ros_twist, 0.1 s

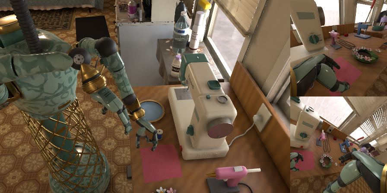R 455 -12 314, 0 0 -100, 100 0 0, 81, tips 13 -10 103, 18 89 104, 3 90 105. L 486 94 77, 28 -58 -76, -85 -52 9, 29, tips 13 -11 105, 13 -67 105, 5 -37 63. Camera 767 -274 808, -44 56 -70, 77 64 2

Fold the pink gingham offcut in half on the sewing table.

right_twist: {linear: {x: 0.000, y: 0.000, z: 0.000}, angular: {x: 0.00, y: 0.00, z: 0.00}}
right_gripper: {position: 0.081}
right_thumb: {thumb_x: 0.000, thumb_y: 0.000, thumb_z: 0.000}
right_index: {index_x: 0.000, index_y: 0.000, index_z: 0.000}
right_middle: {middle_x: 0.000, middle_y: 0.000, middle_z: 0.000}
left_twist: {linear: {x: 0.034, y: -0.053, z: -0.072}, angular: {x: -0.14, y: -0.11, z: 0.08}}
left_gripper: {position: 0.029}
left_thumb: {thumb_x: 0.000, thumb_y: 0.000, thumb_z: 0.000}
left_index: {index_x: 0.000, index_y: 0.000, index_z: 0.000}
left_middle: {middle_x: 0.000, middle_y: 0.000, middle_z: 0.000}
